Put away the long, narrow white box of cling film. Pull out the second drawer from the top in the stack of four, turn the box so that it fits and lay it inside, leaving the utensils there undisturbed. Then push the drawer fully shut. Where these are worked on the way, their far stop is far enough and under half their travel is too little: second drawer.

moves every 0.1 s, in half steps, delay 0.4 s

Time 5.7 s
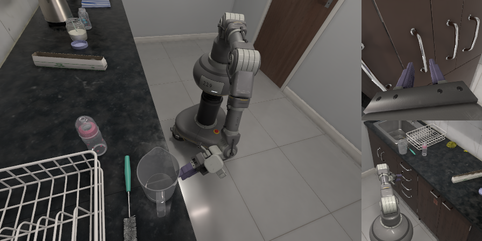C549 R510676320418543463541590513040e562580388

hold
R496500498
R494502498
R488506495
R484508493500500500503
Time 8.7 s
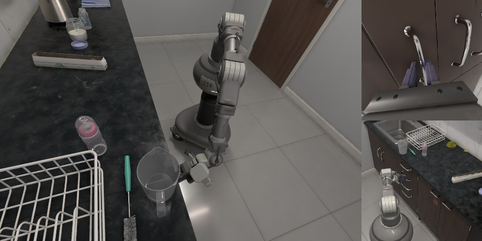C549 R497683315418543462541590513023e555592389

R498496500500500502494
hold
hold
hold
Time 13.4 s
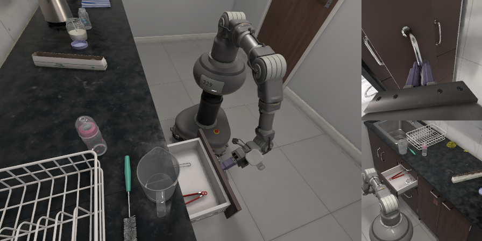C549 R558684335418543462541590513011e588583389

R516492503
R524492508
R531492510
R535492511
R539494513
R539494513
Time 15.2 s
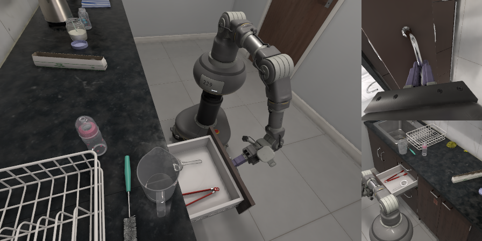C549 R572684339418542462541590513011e596584392

R522496508
R527496508
R531496510
R533496510
R535496511
R535496511
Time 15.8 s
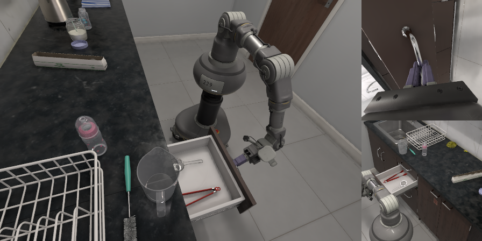C549 R574684340418542462541590513011e597584392

R535496511
R533496510
R527496508
R524496506
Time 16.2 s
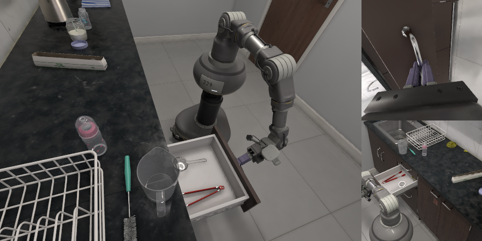C549 R579684341418542462541590513011e600585393

hold
hold
R506496500
hold
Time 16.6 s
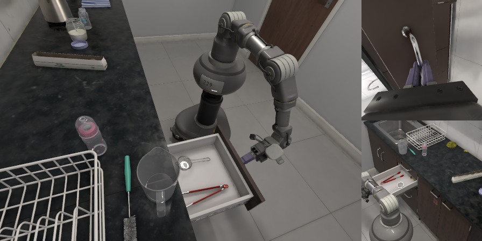C549 R583684343417542462541591513011e602585394

R504496500
hold
R506496500
R510496503
R518496505
R525496508
R531496510
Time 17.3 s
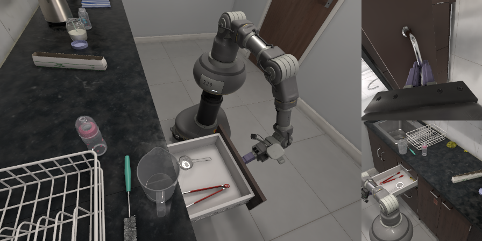C549 R584684343417542462541591513011e603586394

R535496511
R537496511
R535496511
R533496510
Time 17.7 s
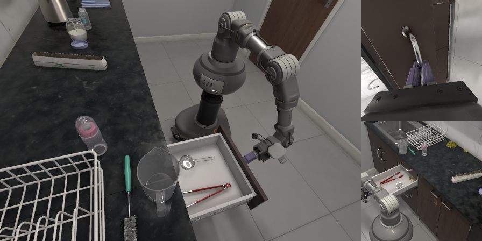C549 R587684344418542462541590513011e605586395

R527494508
R522494506
hold
hold
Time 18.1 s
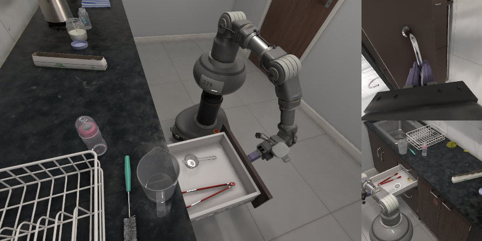C549 R592684346417542463541591513011e608587396

hold
hold
R504494500502500500528
hold
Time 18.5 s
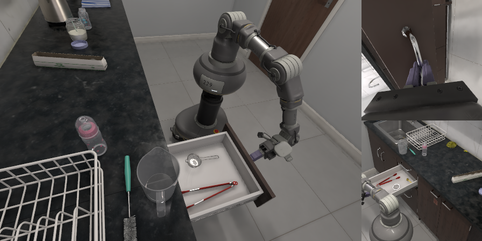C549 R595684346418542463541590513011e609587397

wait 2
R502500502
hold
R502502502500500500500
R506498504
R514492507
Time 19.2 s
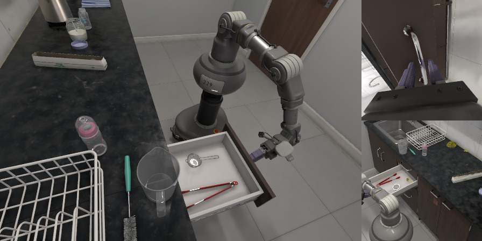C549 R595683346418542463541590513040e609587397

R523486512
R533476514
R541466519
R543454521
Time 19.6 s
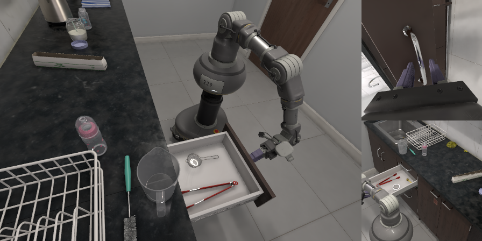C549 R596683347417542463541590513039e609587397

R542442525500502498500
R538430525500504494500
R530416524503506488500
R518410523503510484505e476402494
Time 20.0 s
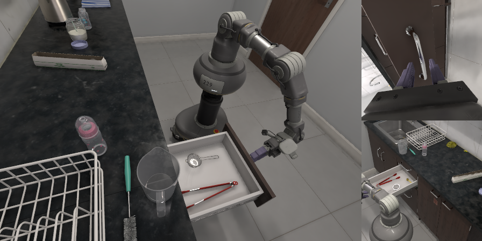C549 R600680349418543462541590513039e612584398

R505404520503512482500
R491404519503514480514
R477404516504516478500
R465408516506516476519
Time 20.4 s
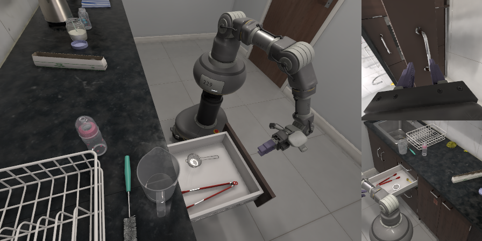C549 R607669353419545464544589513039e614574399

R453414513506518474500
R445420514506518472508e407400509
R437426511504520472500
R431430511504520470508
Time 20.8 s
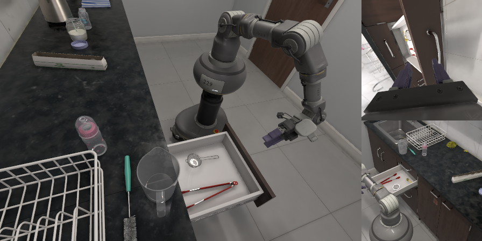C549 R607654356422555470554583511053e607556398

R427434511506520470500
R425438513506520470509
R421442512506520470500
R419444512506518470507
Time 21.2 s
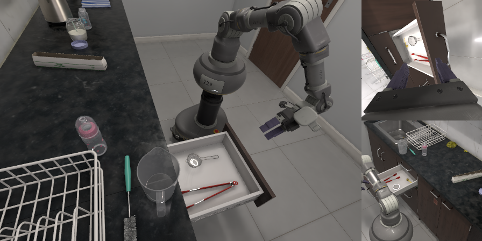C549 R599641358429567478567574508070e593539400

R417448512504518470500
R415454512504518470500e404446549
R413458514504518472500
R411462512506518472500
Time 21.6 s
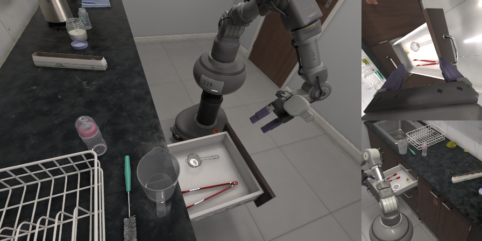C549 R587631360439578487579561502087e577525405

R413464512506516474500
R413466512504514476500
R415470512504514478500
R419472512503512482500
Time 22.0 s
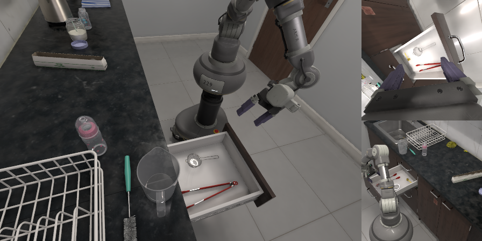C549 R571622362454589496589546494094e558513415

R425476511503510484500e445490538
R433480507503508488500
R443484508501506490500
R456488505500504494500
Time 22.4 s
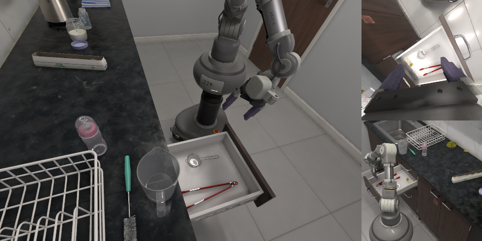C549 R557617364467594501593533488094e547509423

R468492506500504496500
R480496503
hold
hold
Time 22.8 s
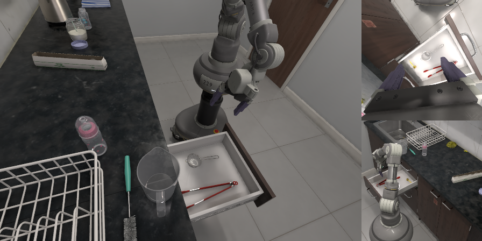C549 R548614365473596504595527484094e542508427

hold
hold
R496496502e501508510
R490494505
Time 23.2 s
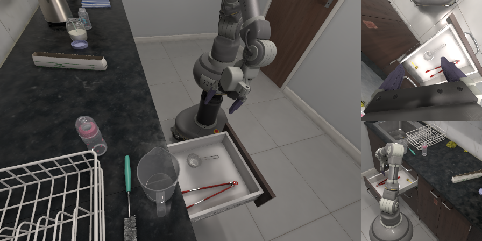C549 R543613365475597504595526483094e539508429

R479488509500504500500
R467482514498506500500
R455478517496508500500
R442474522496510502500
R432470527496512502500
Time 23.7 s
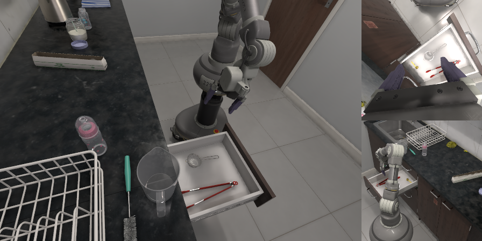C549 R543613366475597504595526483094e539508430

R421468532496516504500
R411466538494518504500
R405466539492522503500
R401466541490524503500
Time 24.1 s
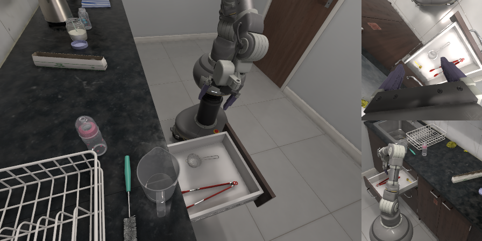C549 R535609369475597504594526478094e538505437

R397468541490526503497e490484549
R395468543490528505500
R393470542490530505500
R393470542490530505507
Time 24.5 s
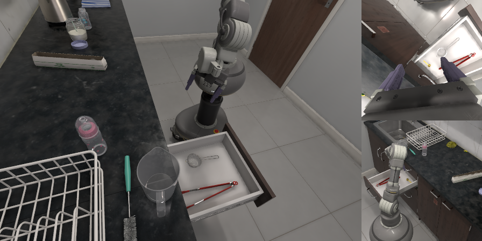C549 R523604374474596503591526469094e538502443

R393472542488532505500
R393472542488532505500
R393472544488532505500
R393474544487534507500e482500527
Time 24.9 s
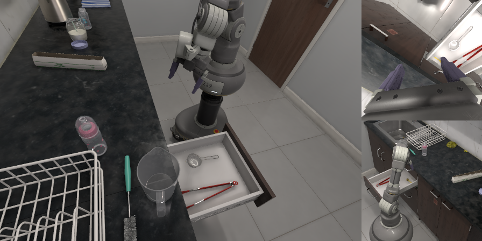C549 R505599380472596501585525453094e537500450

R393476544485534507500
R393478544485534507500
R390480546488534505500
R390482546488534505500
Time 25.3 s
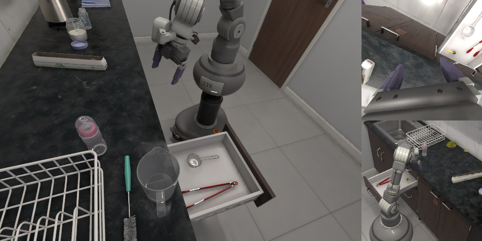C549 R488595387470595500574523437091e535499455

R390482546488534505497
R390484546487534507507
R393484544487534507500
R393488544487534507500
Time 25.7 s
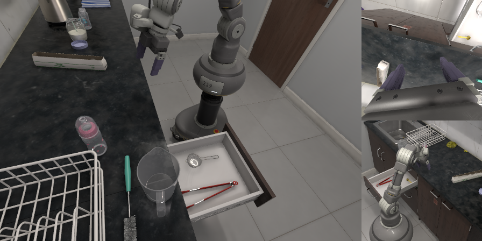C549 R470591394467594498560520422091e531499459

R393488544488532505500e455524511
R392490546488530505500
R390492546488530505500
R391494544488528505503
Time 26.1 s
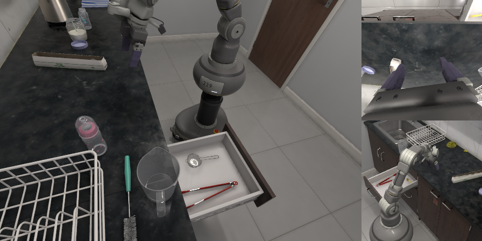C549 R450588402464593499541514410088e524503460

R391496544490528505500
R391500544490526505495
R391502544492524505494
R393506544492522505500e437558506
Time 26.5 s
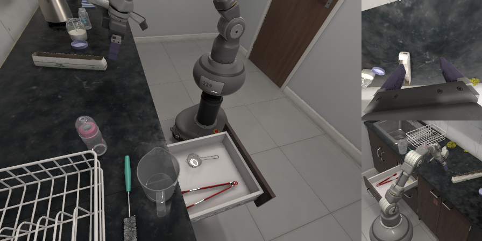C549 R435587409462593499526509404088e518506462

R395508541494518506504
R399514539494516506500
R405518535496512504500
R416524530
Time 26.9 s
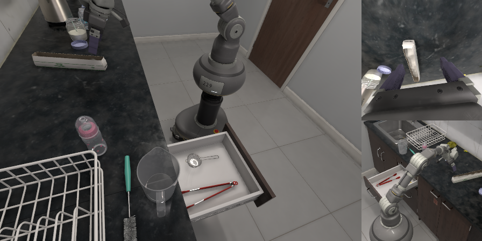C549 R415587417460592499510503401089e506516462

R426530523498504502500
R443532516
R455534511
R471528508
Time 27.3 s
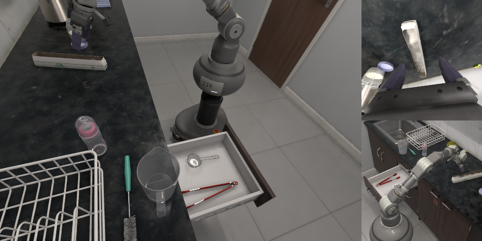C549 R400589423459591500501501400085e498525462

R482522505
hold
hold
hold
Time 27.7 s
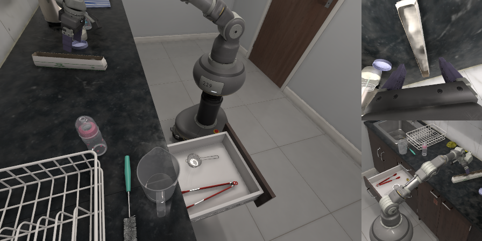C549 R389594426458591500500500400085e490538460

hold
R500502500
R498506500
R498514502
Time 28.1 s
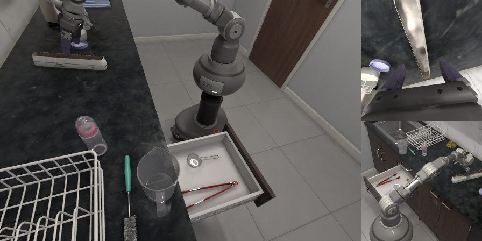C549 R387597426458591500500500400085e489540460

R496522502500500500496
R494530504
R492536501500500500495
R490538501500500500497
R490540501500500500495
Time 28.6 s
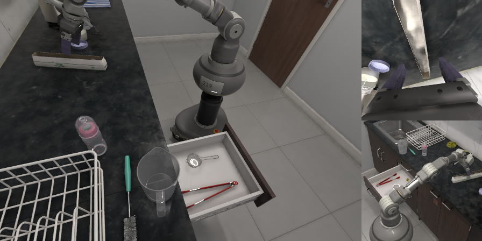C549 R387599427458591500500500400085e489541460

R490542501500500500496
R490542501500500500495
R490540501
R488538501500500502497
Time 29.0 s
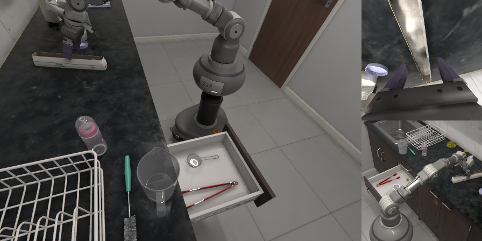C549 R385604427458591500500500400075e488543459

R488534501
R490530501
R492522501
R494514502
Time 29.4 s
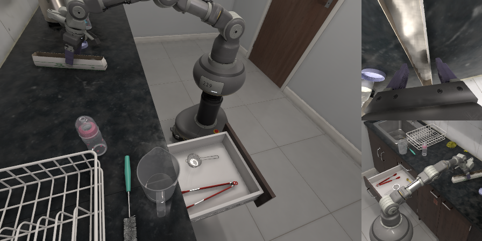C549 R383611427458591500500500400067e486549459

R496508500
R498502500500500500503
hold
R500500500500500500495
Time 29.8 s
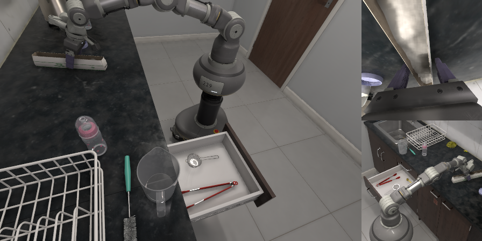C549 R382616427458591500500500400067e485551458

R500500500500500500495
hold
R500498500500500500495
hold
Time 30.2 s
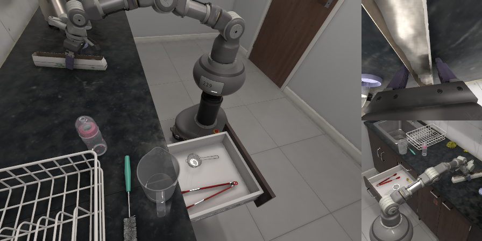C549 R381616427458591500500500400070e484553458

hold
hold
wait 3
R502500500500500500495
hold
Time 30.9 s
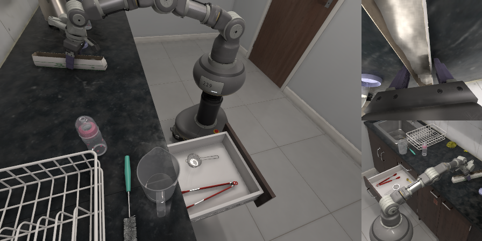C549 R381616427458591500500500400062e484553458

R500500500500500500495
hold
R500498500500500500495
hold
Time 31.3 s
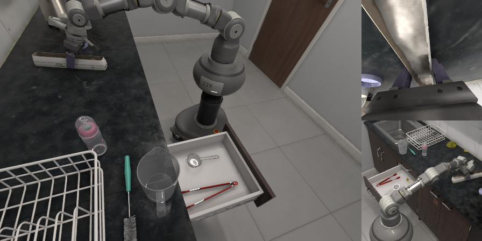C549 R381616427458591500500500400052e484553458

hold
hold
hold
hold
hold
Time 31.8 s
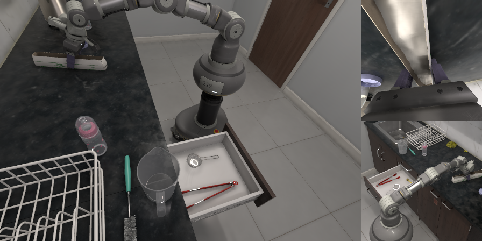C549 R381616427458591500500500400048e484553458

hold
R502494500
R502488500
R504478500
R504468500
R508458501
R512448501
R520440499
R530434500
R542432497e531424520
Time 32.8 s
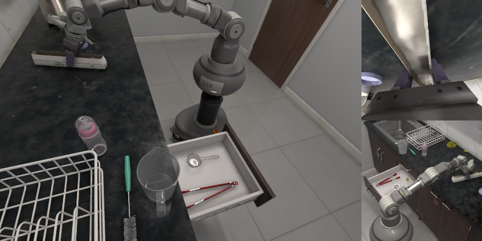C549 R382614427458591500500500400048e485552458

R557432494
R569438491500498500500
R581444486
R591452487
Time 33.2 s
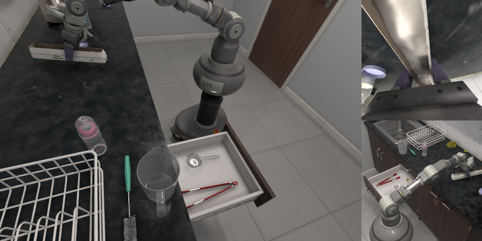C549 R384605427458591500500500400048e487545459

R597458483500496498500
R602466479
R602472477500496498500
R602478473500496498500
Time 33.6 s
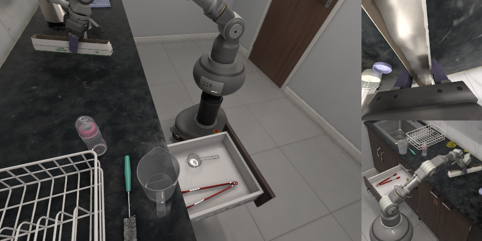C549 R394595426457590500500500400048e495530462

R602482471500496498500
R605486467500494498500e564450505
R605490465500494498500
R603492463500494498500
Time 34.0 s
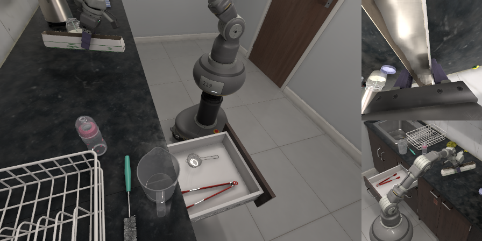C549 R410589423457590499502500400048e506515464

R601492461500494500500
R601494459500494500500
R601496459500494500500
R601496457500494498500
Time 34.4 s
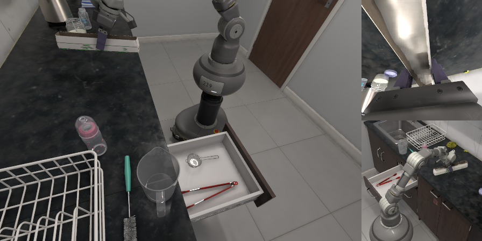C549 R427587418457590498505500400048e517506464

R600496455500492498500
R600498453500492498500
R600500451500492498500
R600500451
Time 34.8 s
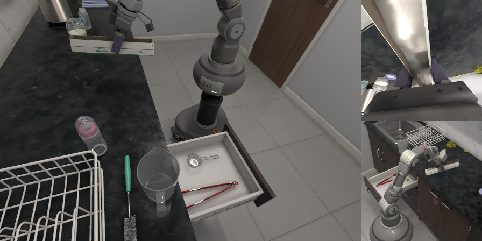C549 R443586411457590496508500400048e528500463

R598500451500494500500
R596502451500492500500
R594502449500492500500e527492494
R594504449500492498500
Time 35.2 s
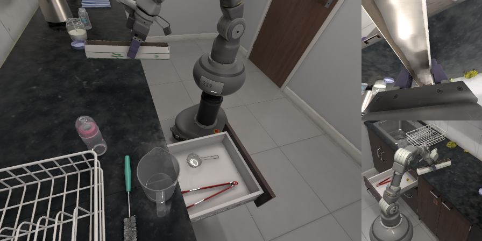C549 R461586403458590494512500401048e538496462

R592506447
R592508445500492500500
R592510445500492500500
R592510443500492500500
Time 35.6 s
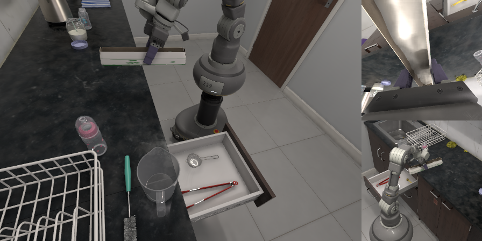C549 R475587396458590493516500401048e543495461

R590510442500494500500
R591510440500494500500
R591512438500494500500
R589514436500492498500
